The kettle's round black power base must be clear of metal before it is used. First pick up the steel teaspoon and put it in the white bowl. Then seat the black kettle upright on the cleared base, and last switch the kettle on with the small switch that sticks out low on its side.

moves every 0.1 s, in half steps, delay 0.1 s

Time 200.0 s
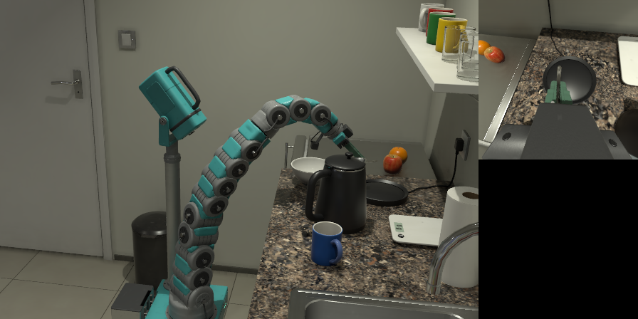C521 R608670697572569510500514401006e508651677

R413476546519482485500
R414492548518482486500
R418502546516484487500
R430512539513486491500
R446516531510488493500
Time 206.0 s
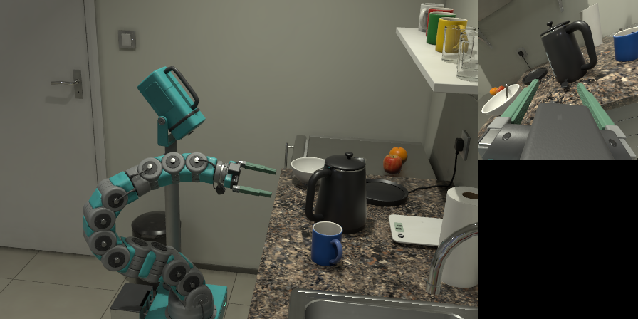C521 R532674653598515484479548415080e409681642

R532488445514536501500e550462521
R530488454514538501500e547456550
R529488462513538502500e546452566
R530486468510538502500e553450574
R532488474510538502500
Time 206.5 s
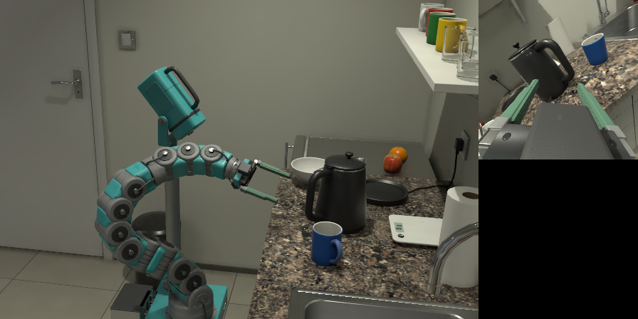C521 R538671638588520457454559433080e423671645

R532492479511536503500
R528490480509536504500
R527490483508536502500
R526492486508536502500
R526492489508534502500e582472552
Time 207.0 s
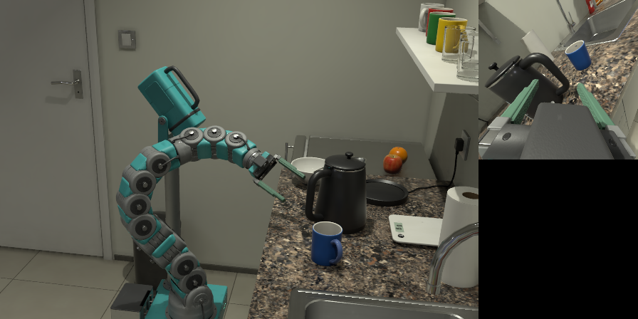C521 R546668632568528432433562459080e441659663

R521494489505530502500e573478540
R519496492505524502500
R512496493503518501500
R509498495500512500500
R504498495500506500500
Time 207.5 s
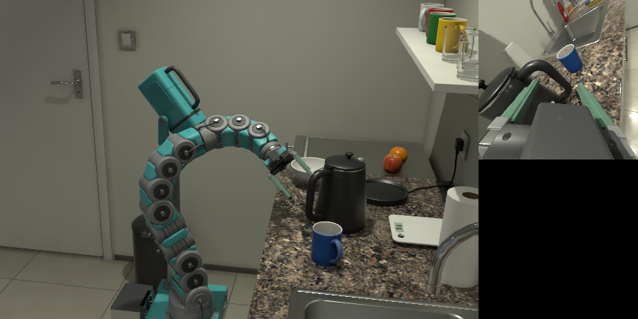C521 R551667630549534420424563481080e458653673

hold
hold
hold
R502502495
R505506488
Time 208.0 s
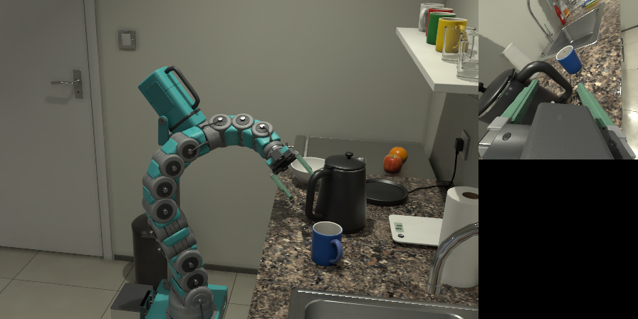C521 R551667629546534418424563483080e460653674

R511510478
R514514470
R519518463
R522520456
R523520458501500497500
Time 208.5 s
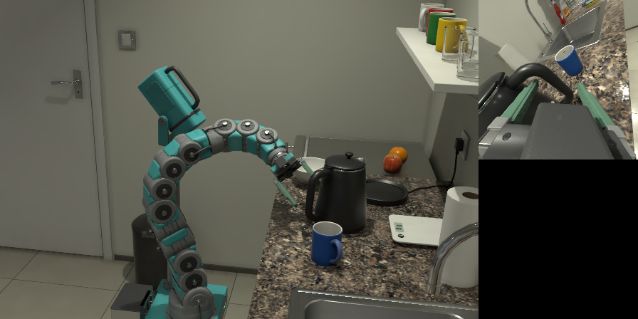C521 R555670622546534418424562483080e463653671

R521518462501500497477
R515514469502502495500
R511510478502502492500e508504485
R506506490504502491500e505502488
R502502495507504492500e503500496
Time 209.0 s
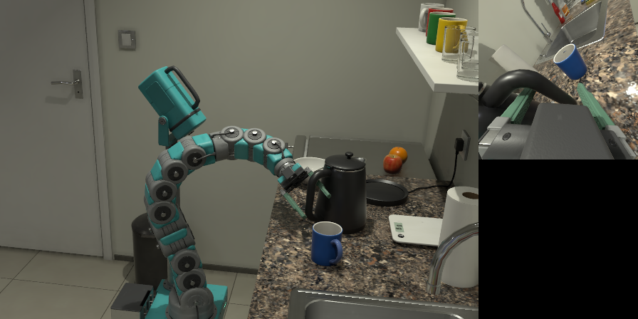C521 R559674614547533418427566485078e466655667

R501500497507504492500
R502500499505502493500
R499500498502502495500
R501500497502502495500
hold
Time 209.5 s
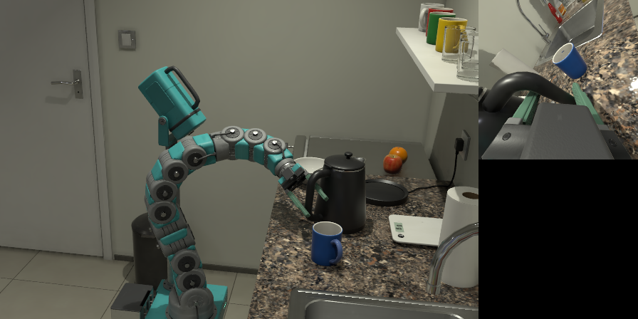C521 R559674614546534418430570490059e467655667

hold
R502496499504500495500
R502492499
R499482498505500493500
R499472498504500491497
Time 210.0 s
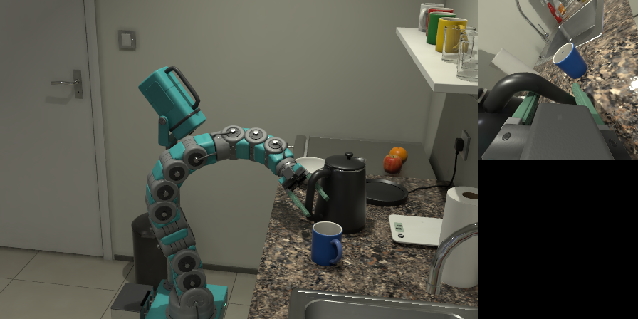C521 R560674614546534418430570490060e467655667

R498462501506500490497
R498458501507500487500
R498460501507500487500
R498468501507500487500
R498476501
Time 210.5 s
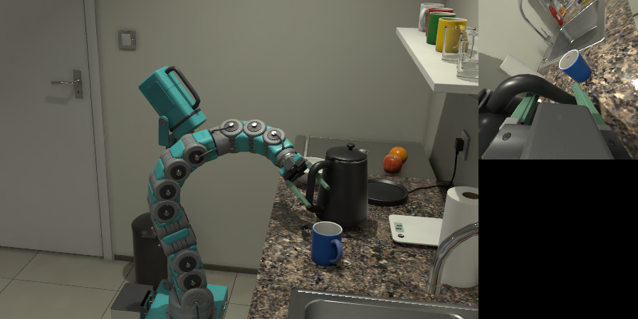C521 R560666614546534418432572492062e467653667

R498480501506500490500
R498486501506500490505
R497492499506500490500
hold
hold
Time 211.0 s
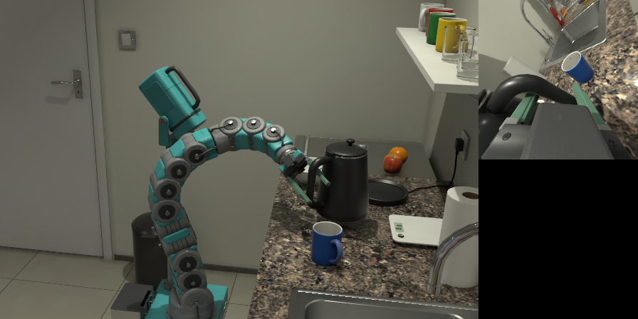C521 R560664614547534418433573492062e467652667

hold
R498494501
hold
hold
R502494504507498492500
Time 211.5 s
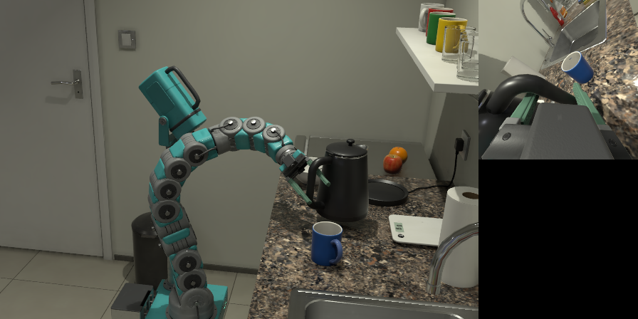C521 R560664614547534418433573492062e467652667

R508494507507496492500
R516492512506494490500
R523492517504492491500
R535492522505488493500e510500490
R545492528506484494500e515498485
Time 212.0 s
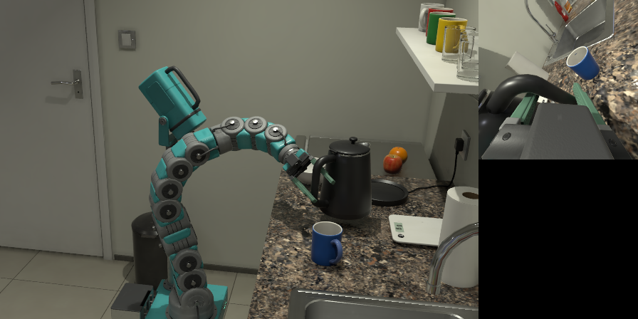C521 R565663617551534421433573488062e469652667

R553492535505482493500e516498492
R557494540505480493500
R562496544506478494500
R566494547505476493500
R568494547505476493500
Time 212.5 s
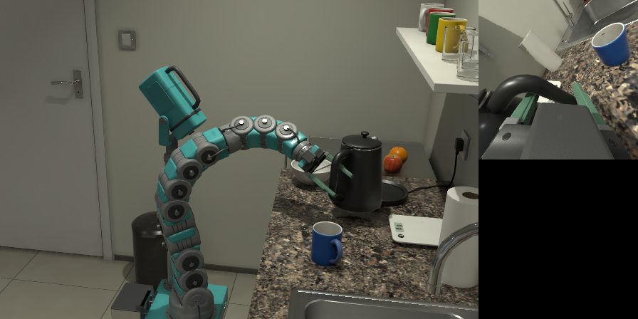C521 R581663627565534432436573476062e476651666

R568494547506476494500
R572492550508476494500
R569492549508476494500e540504486
R567494550506476494500e542506485
R565496549506478494500
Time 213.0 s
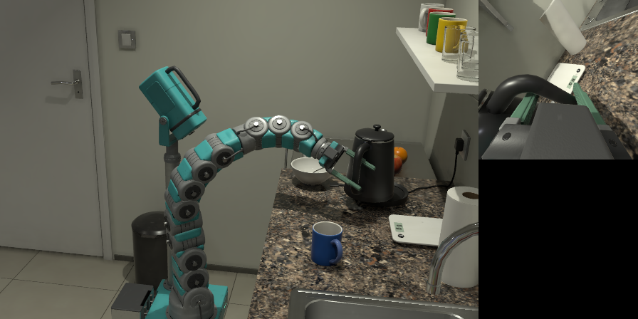C521 R602663641578534448443573463062e487652666

R559494548509480495500
R552494543509480495500
R547496538509482495500
R542498532507486496500
R530498527507488496500
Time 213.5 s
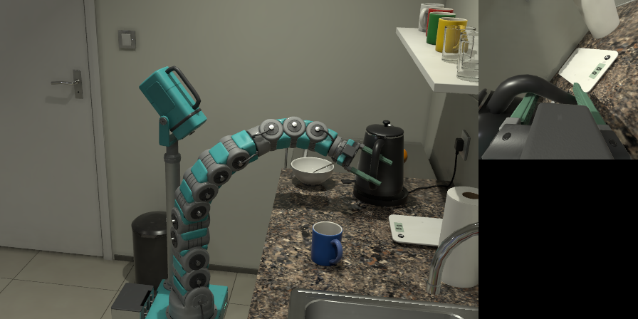C521 R618664652586534462450573453062e498654665

R519496519509492495500
R510494510512494496500
R506492508
hold
R498494501
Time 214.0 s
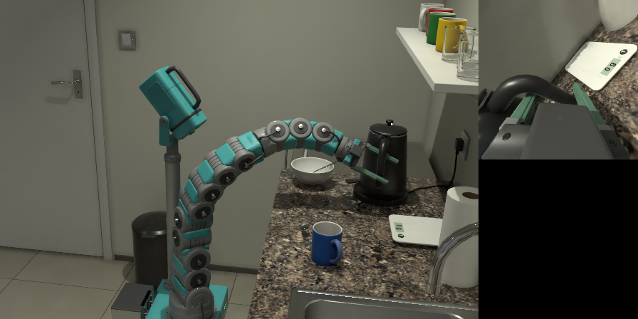C521 R623664657588534467453573450062e503655666

hold
hold
hold
R496496500
R496498500
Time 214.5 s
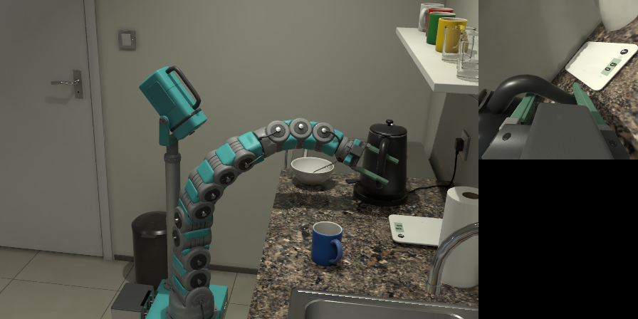C521 R623665657588534467453573450062e503655666

R496502500
R496506500
R496510500
R496510500
R495510498510500497500
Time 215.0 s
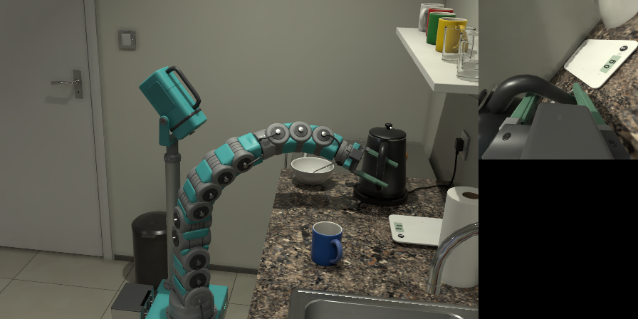C521 R623668657588534467453573450062e502655666

R495508498
R496502500
R498502501
hold
hold
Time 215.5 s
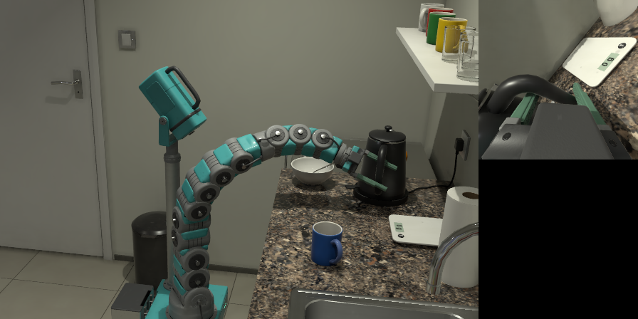C521 R623670656588534467454574451062e502656665

R499502503504498500518
R499502503502498499500
R498502501496496502500
R497500499492494502500
R498498496488494504500
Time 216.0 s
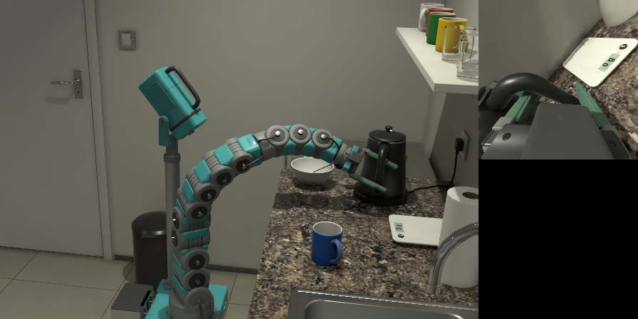C521 R623670657588534468454571447077e502656665

R499500498488494504500
R499500498490496503500e502504492
R496498497495498503500
R493496499
R486492503498500501500
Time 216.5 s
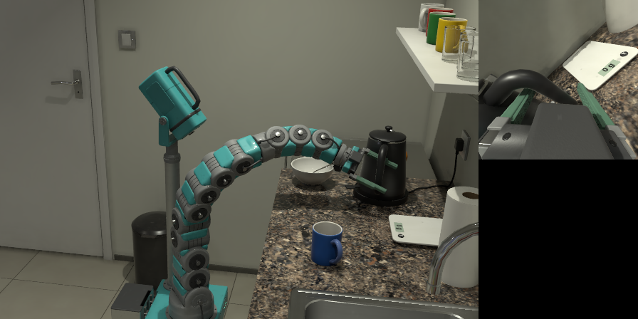C521 R623670657589534469454565440080e502656663

R476488506
R466484509
R456482515
R449480518502498504460
R446484522502496508460
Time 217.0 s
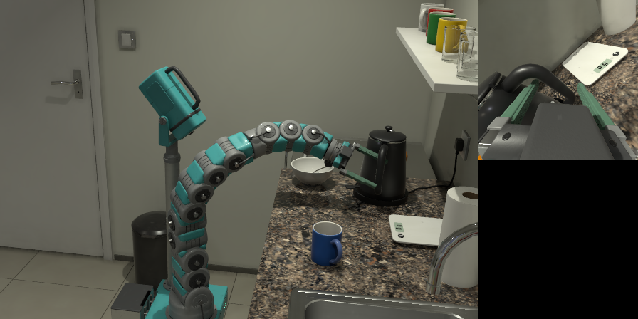C521 R614667660589534469454564439080e496655664

R449490523503496514460
R454500524504496520500
R460510528504494525500
R466520530503492530500
R471522527504490532500
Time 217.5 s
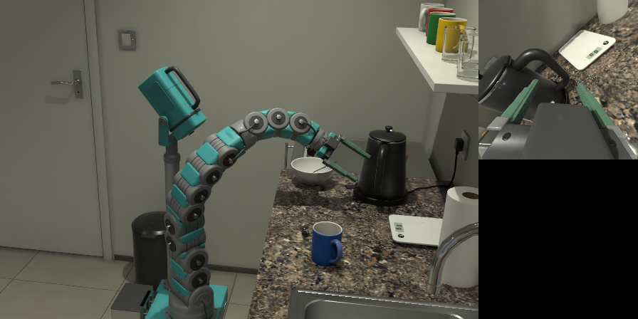C521 R601667667583550475447558438080e489651663

R474524528504490532500
R476524527504490532460
R484524529505488531460
R493524529504488529460
R504530532503488528460
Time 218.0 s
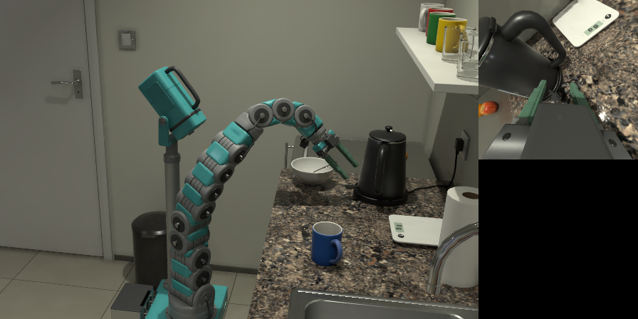C521 R595673675567573487439544434044e496649666

R511530533503488528460
R516528530503490523500
R520524525502492517500
R515516515499494512500
R510508510499496507500e534518547
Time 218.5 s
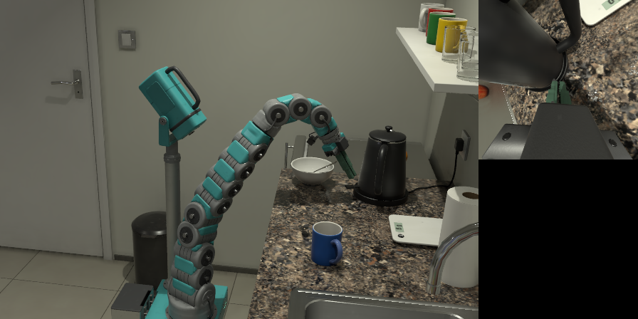C521 R599680683552585495438533429000e512652679

R505504504e520512528
Re507504512
hold
hold
R499502498
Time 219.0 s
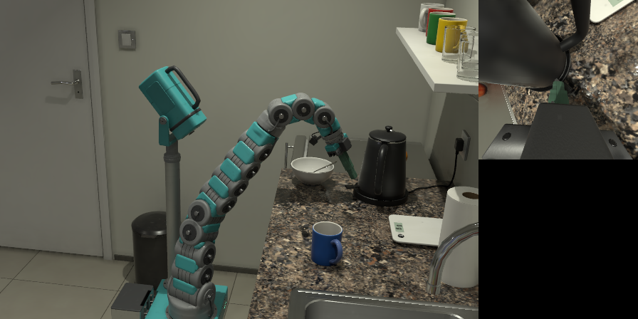C521 R600681685550587496438532428000e517654685

R499508498
R498514496502500499500
R497518499
R497520499
R498524501
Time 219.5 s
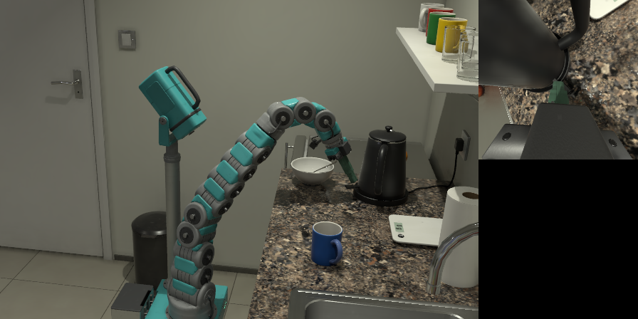C521 R601685685550587496438532428000e514654679

R497518499
R495514498
R497510499
R497506499
hold
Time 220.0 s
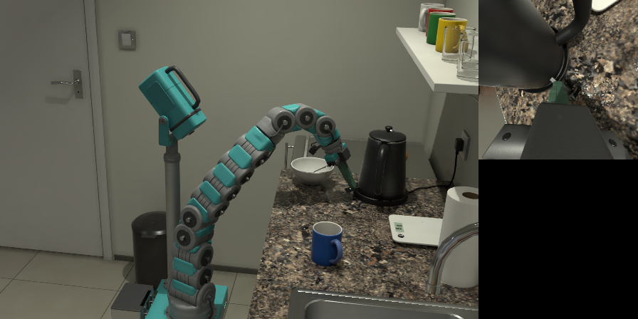C521 R601690685550586496438532428000e513654673

hold
R497496499
R497490499
R497480499
R494470501500500500540
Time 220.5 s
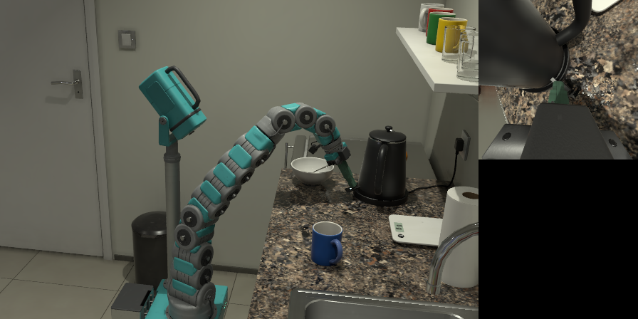C521 R600688685550587496438532428000e513654673

R482462500499500498540
R471456502500500496540
R457450500501500493540
R445452500499500494540
R435454501498500492540
